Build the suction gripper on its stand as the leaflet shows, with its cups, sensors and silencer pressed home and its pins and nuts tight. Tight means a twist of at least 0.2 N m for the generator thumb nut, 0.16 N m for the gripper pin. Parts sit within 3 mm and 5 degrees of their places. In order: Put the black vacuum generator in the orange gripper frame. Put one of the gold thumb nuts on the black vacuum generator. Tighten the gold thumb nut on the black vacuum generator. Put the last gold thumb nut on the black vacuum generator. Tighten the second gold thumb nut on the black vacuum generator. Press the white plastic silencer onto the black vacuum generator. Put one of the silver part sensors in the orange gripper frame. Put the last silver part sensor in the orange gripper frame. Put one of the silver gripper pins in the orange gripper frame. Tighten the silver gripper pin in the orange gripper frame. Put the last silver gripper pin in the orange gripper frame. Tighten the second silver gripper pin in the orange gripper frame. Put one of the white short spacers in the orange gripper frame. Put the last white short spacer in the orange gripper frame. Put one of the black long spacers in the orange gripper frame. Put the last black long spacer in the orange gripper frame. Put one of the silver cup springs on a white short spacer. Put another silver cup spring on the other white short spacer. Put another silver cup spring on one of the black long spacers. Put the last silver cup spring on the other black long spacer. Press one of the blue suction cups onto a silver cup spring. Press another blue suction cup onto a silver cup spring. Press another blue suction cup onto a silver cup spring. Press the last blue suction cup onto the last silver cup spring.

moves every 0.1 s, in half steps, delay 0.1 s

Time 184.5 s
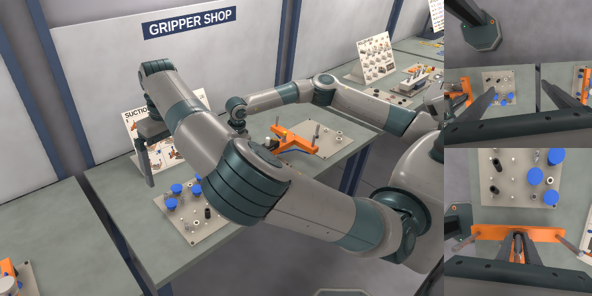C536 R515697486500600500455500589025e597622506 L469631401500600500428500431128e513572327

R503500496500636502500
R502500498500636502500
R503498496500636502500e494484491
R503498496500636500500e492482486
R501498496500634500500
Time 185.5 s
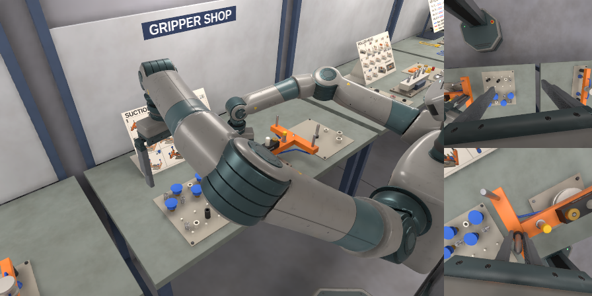C536 R515698486500600500599500484025e597614503 L469631401500600500428500431128e513571327

R502498498500634500500
R503498496500628500500
R503498496500590500500
hold
hold
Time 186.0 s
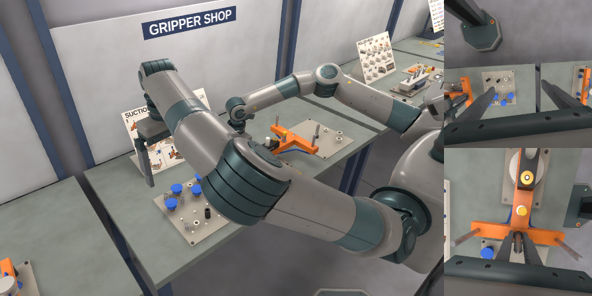C536 R515698486500600500559500419025e597610502 L469631401500600500428500431128e513571327

hold
hold
R503482496500484500515
R505468497500462500510
R505464497500424502500
R506478501500394500484
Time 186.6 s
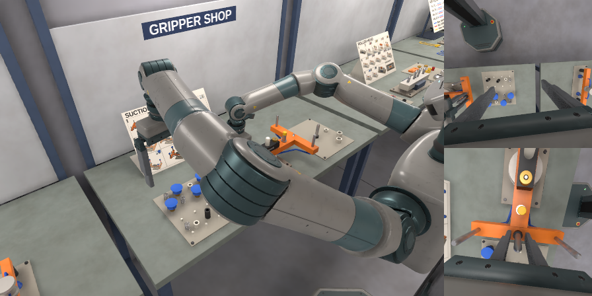C536 R514696486501600500564500423040e597609501 L469631401500600500428500431128e513571327

R504494503500374500500
R502498502500368500500
R500500500500366500500
R502498500500364500500
R504498499500364500500
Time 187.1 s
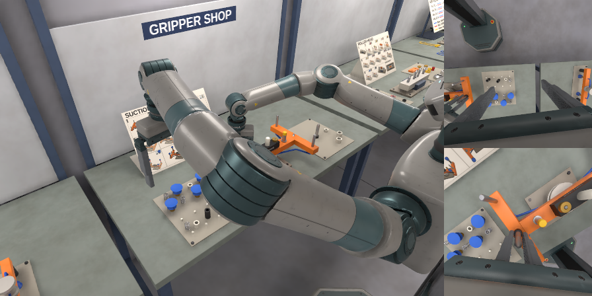C536 R515693486500600500600500504024e597613504 L469631401500600500428500431128e513571328

R504498501500364500500e497518504
R504498501500366500500
R504498501500366500500
R502500500500366500500
R502498500500366500500
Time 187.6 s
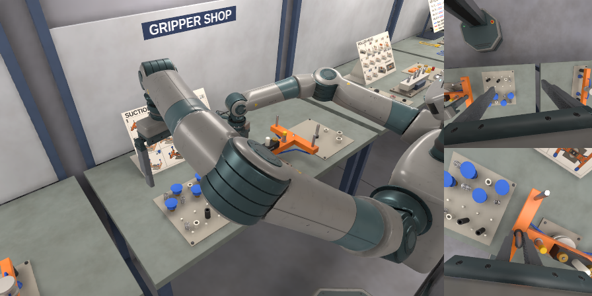C536 R515693486500600500547500588024e598616505 L469631401500600500428500431128e513571327

R502498500500366500500
R502498498498364500500
R504498501498364500500
R502498500500364500500
R504498501500366500500
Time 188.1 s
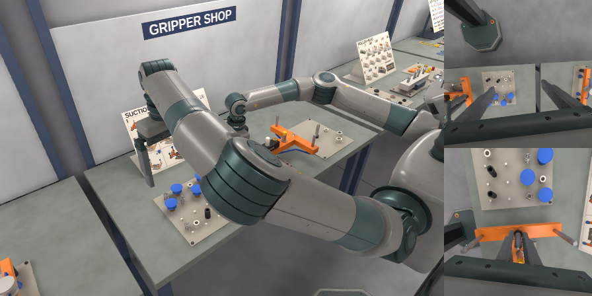C536 R514693486500600500447500585024e597620506 L469631401500600500428500431128e513571327

R504498499500366500500
R504498499500366500500
R502498498500366500500
R502498500500364500500
R504498501500364500500
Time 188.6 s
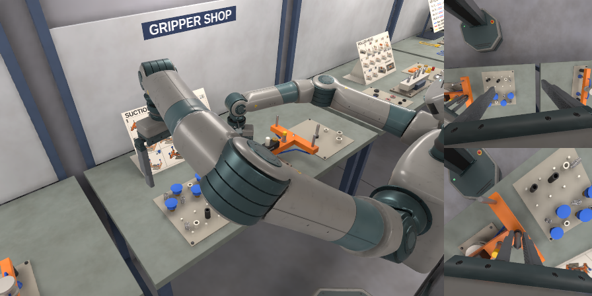C536 R514693486500600500400500498024e597623507 L469631401500600500428500431128e513571327

R504498499500364500500
R504498499500366500500
R504498499500366500500
R504500499500374500476
R502506500500412500500
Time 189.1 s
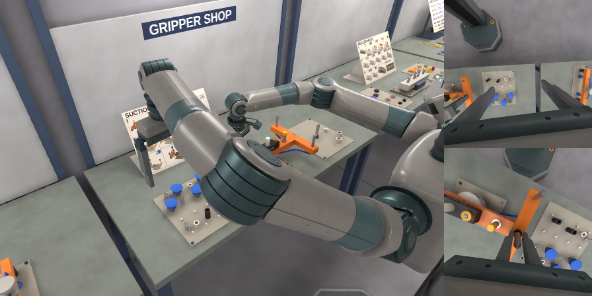C536 R515693486500600500461500408022e598626507 L469631401500600500428500431128e513571327

R500516498
R500530498500502500500
R501540496500534500500
R503540496500574500500e496514497
R503532496500606500500
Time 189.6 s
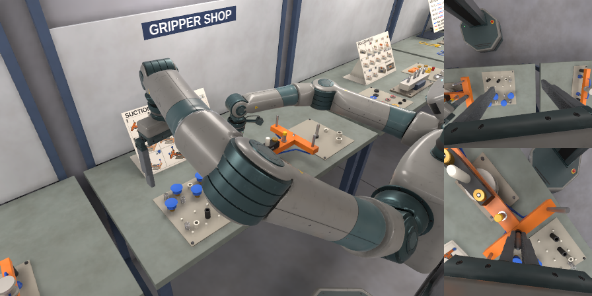C536 R515694486500600500476500403016e597627507 L469630401500600500428500431128e512571328

R503532496500628500500
R503532496498634500500
R503532496498636500500
R503532496498636500500
R503532496498638500500
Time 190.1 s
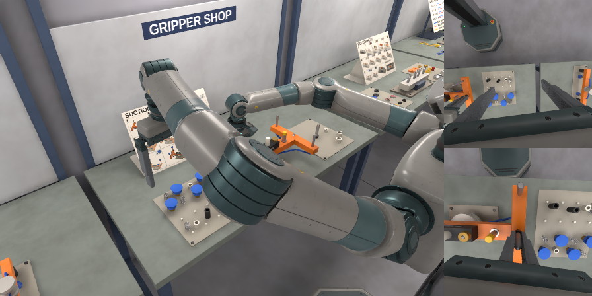C536 R515694486500600500411500455016e597625507 L469631401500600500428500431128e512571328

R503530496498638500500
R503530496498638500500
R503532496498638500500
R503532496498638500500e498502498
R503532496500638500500e499502496
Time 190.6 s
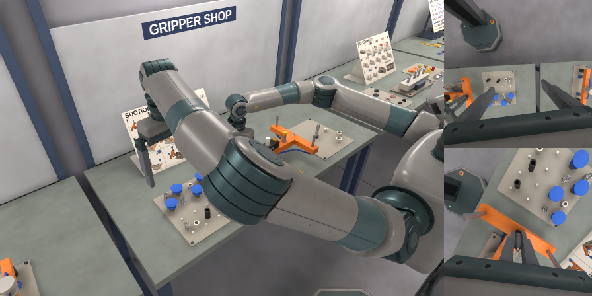C536 R515694486500600500416500554016e597624507 L469631400500600500428500431128e512571328

R503532496500636500500e499502496
R503532496500636500500
R503532496500638500500
R503532496500638500500
R503532496500638500500
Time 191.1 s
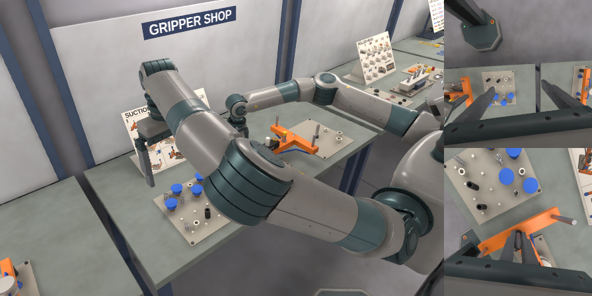C536 R515695486500600500515500599016e597620505 L469630401500600500428500431128e513572328

R503532496500636500500
R503532496500636500500
R502530498500638500500
R502530498500638500500
R502530498500638500500
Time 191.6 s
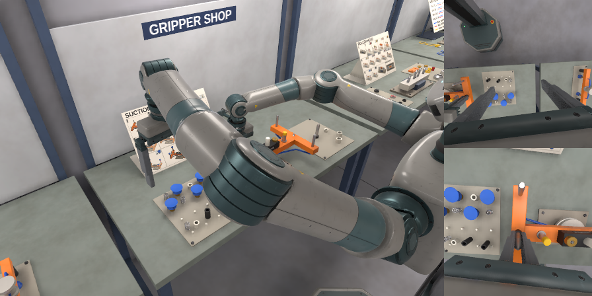C536 R515695486500600500589500547016e597617505 L469630401500600500428500431128e513572328

R502530498500638500500
R502530498500638500500
R502530498500638500500
R502530498500630500500
R502530498500592500500
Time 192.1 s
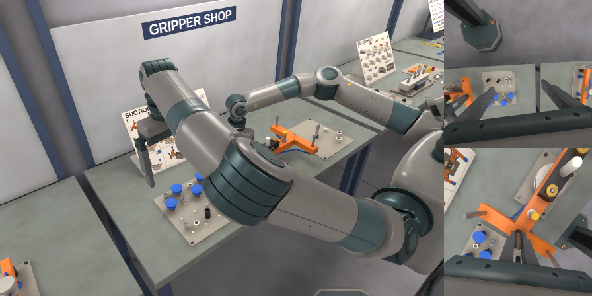C536 R515695486500600500579500439016e597613503 L469630400500600500428500431128e513572328

R502530498500548500500
hold
hold
hold
R505514497
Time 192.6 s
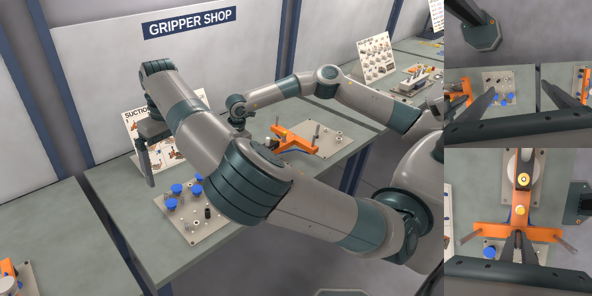C536 R515695486500600500558500419016e597612503 L469630400500600500428500431128e513571328

R505502495500504500514
R505496497500502500506
R505492497500496500500
R504490501500462500500
R504492499500424500500
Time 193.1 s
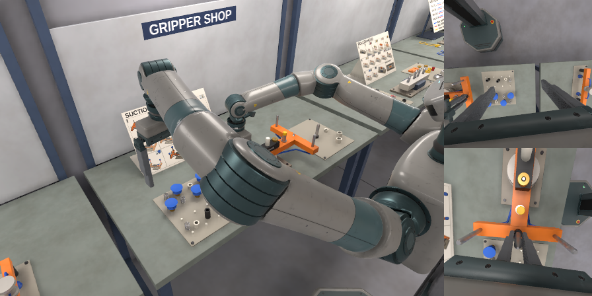C536 R515694486500600500563500422022e597611503 L469631401500600500428500431128e513571328

R504496501500396500500
R502498500500386500500
R502498500500384500500e497516504
R502498500500382502505e497514504
R504498501500382502500
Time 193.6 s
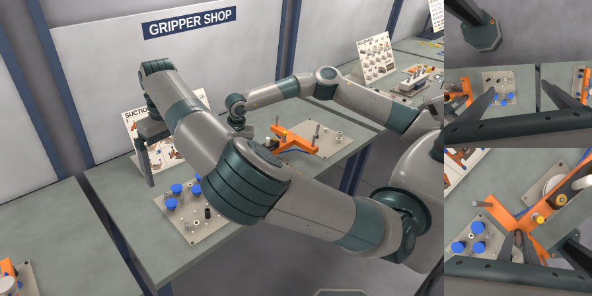C536 R514693486500600500599500487022e597614504 L469631401500600500428500431128e513571327

R504500501500382500497
R502498500500384500500
R502500500500390500473
R504506501500424500500
R504514501
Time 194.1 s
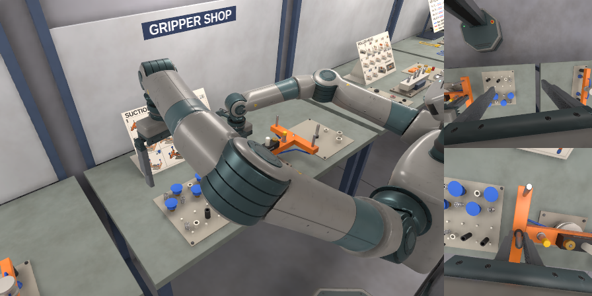C536 R514694486500600500573500568026e597617505 L469631401500600500428500431128e513571327

R502524498500504502500
R504534499500534500500
R504536499500574500500
R504530499498606500500
R502528498498628500500
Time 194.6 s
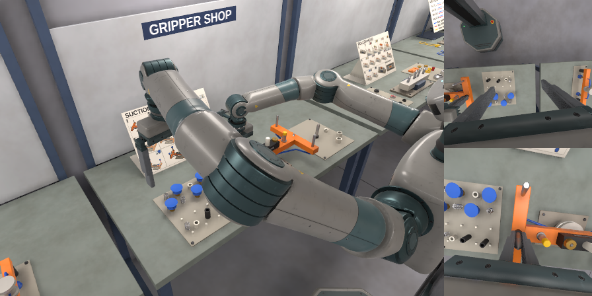C536 R515695486500600500584500554016e597618505 L469630400500600500428500431128e513571328

R500528500500636500500
R502528500500640500500
R502530500500640500500
R502530500500640500500
R502528500500632500500
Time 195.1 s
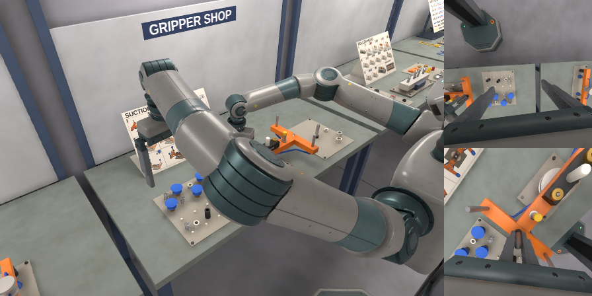C536 R515695486500600500590500457016e597615504 L469631400500600500428500431128e513571328

R504528501500594500500
hold
hold
hold
hold
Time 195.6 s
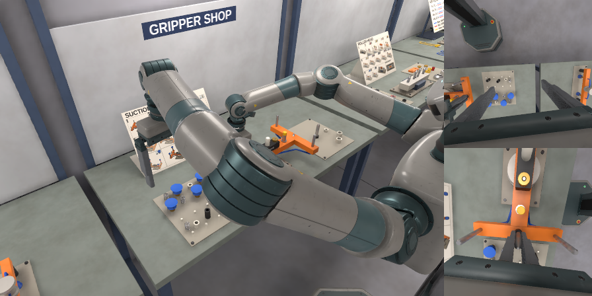C536 R514695486500600500558500419016e597613503 L469631400500600500428500431128e513571328

R504514499
R504502499500504500514e497494495
R504496499500504500506
R504490499500502500510
R505478497
R505466497
